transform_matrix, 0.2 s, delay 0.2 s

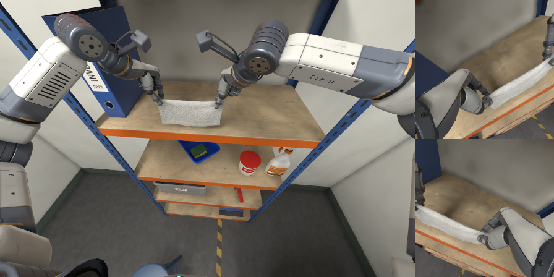R 502 7 1416, 3 30 -95, 100 0 3, 0, tips 16 36 125, 17 51 126, 6 45 63, -10 43 56, -22 42 51. L 506 193 1417, 1 -21 -98, -100 8 -3, 0, tips 16 -30 124, 18 -47 124, 6 -45 63, -10 -43 56, -22 -41 51. Camera 119 7 1665, 67 6 -74, 8 -100 0
right matrix: -0.006 0.999 0.034 0.502 0.953 -0.004 0.304 0.007 0.304 0.034 -0.952 1.416; gripper: 0.000; thumb: 0.016 0.036 0.125; index: 0.017 0.051 0.126; middle: 0.006 0.045 0.063; ring: -0.010 0.043 0.056; little: -0.022 0.042 0.051
left matrix: -0.088 -0.996 0.010 0.506 -0.973 0.084 -0.213 0.193 0.212 -0.029 -0.977 1.417; gripper: 0.000; thumb: 0.016 -0.030 0.124; index: 0.018 -0.047 0.124; middle: 0.006 -0.045 0.063; ring: -0.010 -0.043 0.056; little: -0.022 -0.041 0.051

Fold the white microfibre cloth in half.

right matrix: -0.006 0.999 0.034 0.523 0.953 -0.004 0.304 0.005 0.304 0.035 -0.952 1.409; thumb: 0.019 0.069 0.109; index: 0.023 0.020 0.108; middle: 0.006 0.044 0.064; ring: -0.010 0.042 0.056; little: -0.021 0.042 0.051
left matrix: -0.089 -0.996 0.010 0.527 -0.973 0.084 -0.213 0.192 0.212 -0.029 -0.977 1.409; thumb: 0.019 -0.064 0.110; index: 0.024 -0.016 0.105; ring: -0.010 -0.044 0.055; little: -0.021 -0.041 0.052
